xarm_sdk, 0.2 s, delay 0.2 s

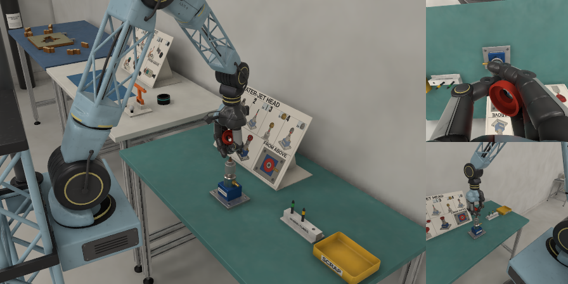R 584 153 1002, 0 0 -100, 0 100 0, 0, tips 0 -2 168, 30 -11 171, 0 12 176, -30 -11 172. Camera -50 -953 1734, 40 78 -48, 89 -46 0
arm.set_servo_cartesian([584.2, 153.4, 1002.1, -180.0, 0.0, -180.0])
arm.set_gripper_position(0)
arm.move_thumb(0.0, -1.7, 168.1)
arm.move_index(30.3, -10.6, 171.5)
arm.move_middle(0.0, 11.5, 176.0)
arm.move_ring(-30.3, -10.7, 171.6)

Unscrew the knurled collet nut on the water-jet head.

arm.set_servo_cartesian([583.9, 152.6, 1005.0, -180.0, 0.0, -180.0])
arm.move_thumb(0.0, 5.2, 164.2)
arm.move_index(30.3, -10.4, 171.5)
arm.move_middle(0.0, 1.5, 172.0)
arm.move_ring(-30.3, -11.2, 171.4)
